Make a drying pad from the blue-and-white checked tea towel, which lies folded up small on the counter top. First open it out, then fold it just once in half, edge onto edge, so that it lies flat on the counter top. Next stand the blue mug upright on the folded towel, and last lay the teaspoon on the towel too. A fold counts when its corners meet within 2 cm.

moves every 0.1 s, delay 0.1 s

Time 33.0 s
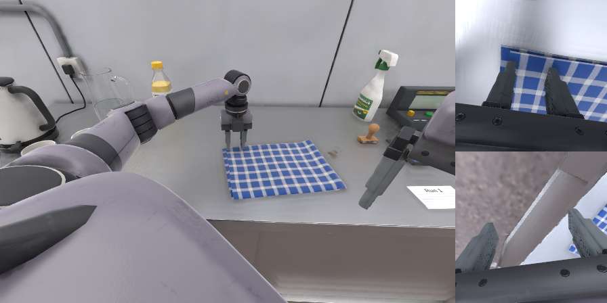C538 R546552278500600500432500574094e590510221 L504604385500600499600500508040e444558346 E547538

L500506500
L500504500
hold
hold
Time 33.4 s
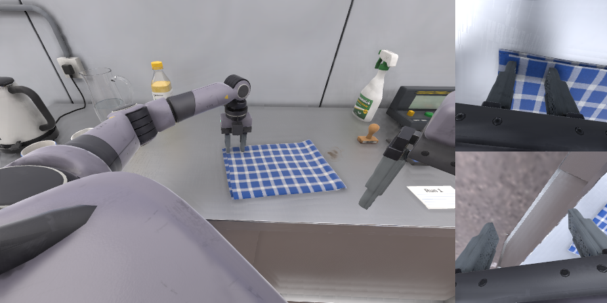C538 R546552278500600500432500574094e590510221 L504606385500600499600500508040e444559346 E547538

hold
L500501500
L500502500501500500500
hold
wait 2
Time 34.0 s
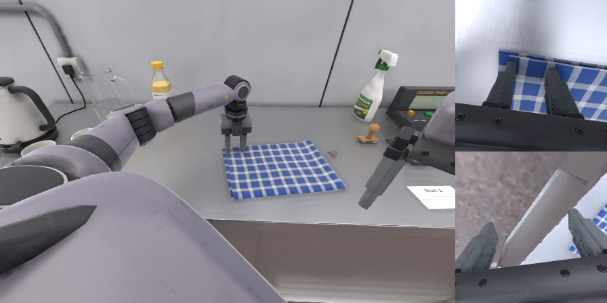C538 R546552278500600500432500574094e590510221 L504607385500600500600500508040e443559346 E547538

L500501501500500501490
L500502501499501501490
L500502500499501500490
L500501500500500500500
L500502500500500500490
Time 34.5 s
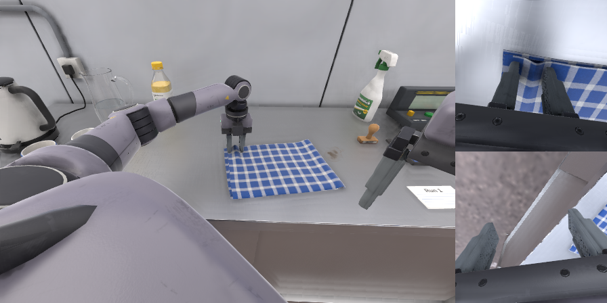C538 R546552278500600500432500574094e590510221 L504607385500600500600500507030e444559346 E547538

L500502500500500500490
L500501500500500500490
hold
L500502500500500500490
